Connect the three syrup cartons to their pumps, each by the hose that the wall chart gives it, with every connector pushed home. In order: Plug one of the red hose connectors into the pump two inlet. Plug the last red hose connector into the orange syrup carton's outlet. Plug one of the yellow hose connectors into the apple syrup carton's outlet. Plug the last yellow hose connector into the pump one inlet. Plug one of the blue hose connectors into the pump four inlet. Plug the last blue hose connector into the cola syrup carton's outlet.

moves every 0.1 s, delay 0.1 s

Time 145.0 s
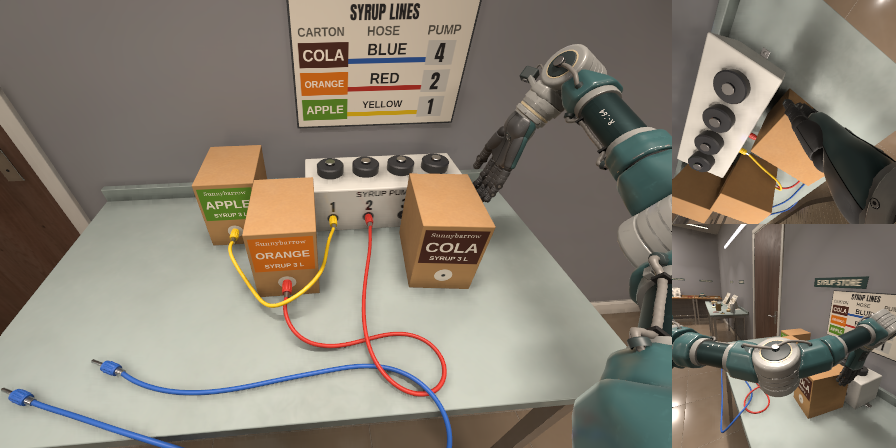C541 R559583389407537504537593499029t556604574i527643597m504653602r482645597l460623585e592558305 E476540

R478499496500495500500r500500501
R470500495500493501500r500499502
R464500494500492502500
R459499492499491504500i499496505m499496506r499495506
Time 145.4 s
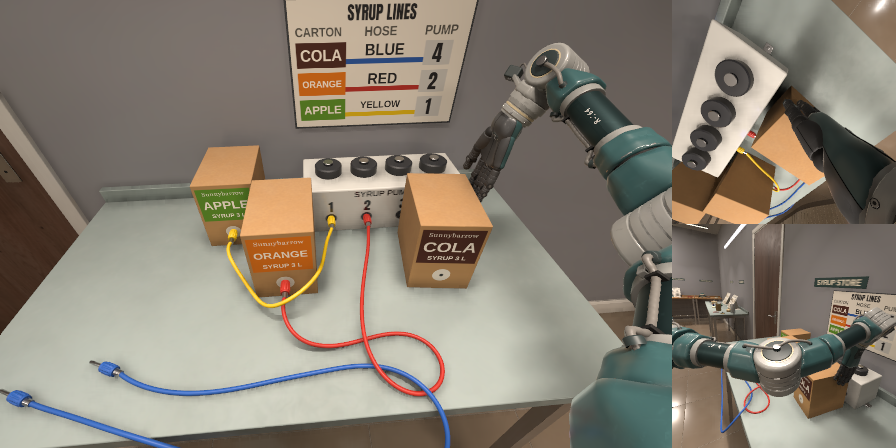C541 R552583388409541497541591502035t556604574i528649590m506659595r483649592l461625583e588558307 E476540

R456499491499491506500i498494508m498492510
R460499490499492506500i497493509m497493509r498493508
R468499490498494506500i497492510m497491511r497492509l498497504
R475499491498496506500m496490511l498496504
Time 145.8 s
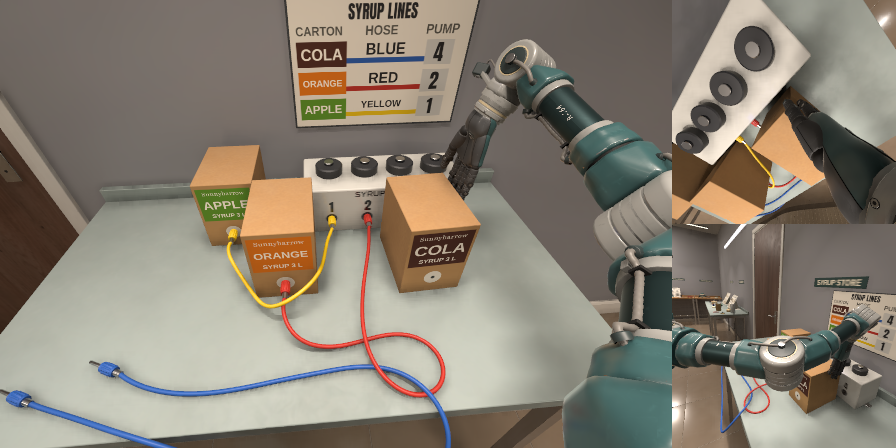C541 R541583385410542486541591508034t556604574i529648592m506658596r484649592l461626582e586558309 E476540

R482499492i496492509m496490511r496492508
R490498494i496492509m496490510r496493508l498497503
R499495497i497492508m497491510r497493507l499497503
R503489498r498493507
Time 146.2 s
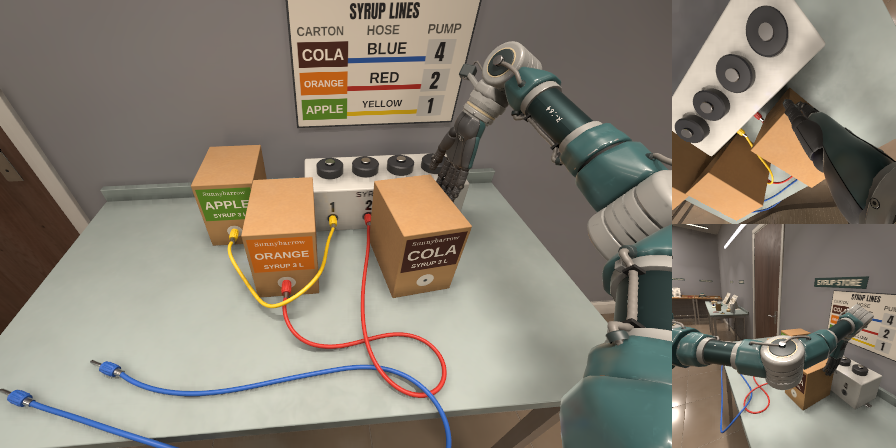C541 R538583384410541483540591509030t556604574i527644596m504654601r482645596l459622585e586559309 E476540

R502477498i498494507m498492509r498494506l501500500
R500468497i499494506m499493507r500494506
R497464498i500496504l501502498
R495465498m501495505r501497504
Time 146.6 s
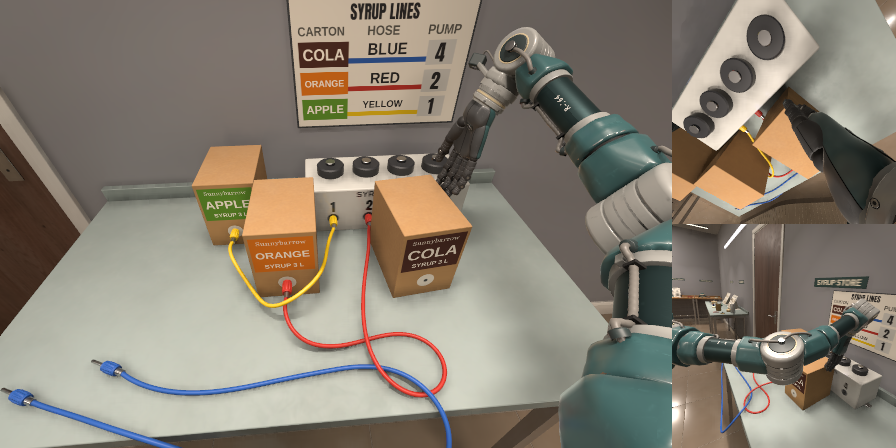C541 R541575385409539483538592508026t556604574i525639601m502650605r480641601l460622586e584555311 E476540

R496472497i502503497m501496504r501503498
R499482497i502506494m502504496r501506494
Rm501506493r501506494
R501497498i501504496m501506494
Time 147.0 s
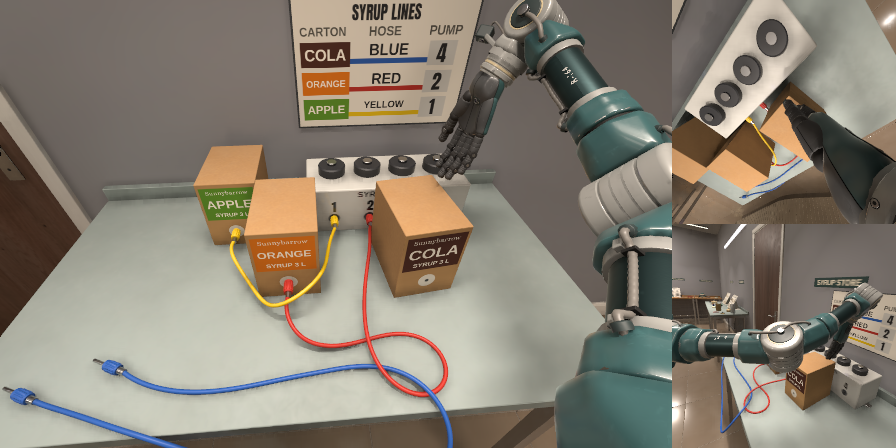C541 R540564385409538483537593507026t556604574i526641599m504649607r481642600l460623585e582552313 E476540

hold
hold
R487499493501498497500r500500499
R475500487501495494500
